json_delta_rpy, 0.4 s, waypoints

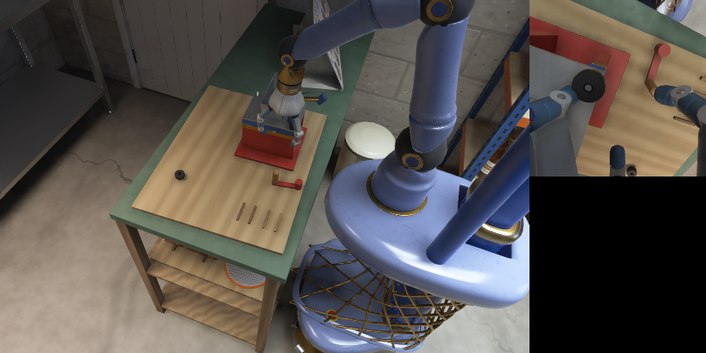R 398 -41 167, 0 0 -100, 11 99 0, 84, tips 0 -50 147, 43 25 147, -43 25 147. Base. Camera 217 706 938, 17 -59 -79, -93 -35 6

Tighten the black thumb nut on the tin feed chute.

{"arm": {"position": {"x": -7.2, "y": -2.0, "z": 0.5}, "rotation": {"roll": 0.1, "pitch": 0.2, "yaw": 0.6}, "grip": 0.60, "thumb": {"thumb_x": 0.0, "thumb_y": -0.1, "thumb_z": 0.0}, "index": {"index_x": -0.4, "index_y": -0.1, "index_z": 0.0}, "middle": {"middle_x": 0.0, "middle_y": -0.1, "middle_z": 0.1}}, "base": {"forward": -0.1, "left": 0.5, "turn_left": 0.0}}
